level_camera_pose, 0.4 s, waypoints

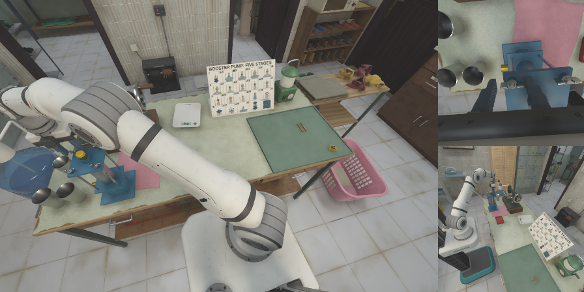R -538 525 359, 0 100 0, 97 0 26, 45. Base. Camera 801, 0 81 58, 100 0 0
R366631340500600500597500526045 B500500500

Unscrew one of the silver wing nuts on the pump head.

R366631340500600500597500526001
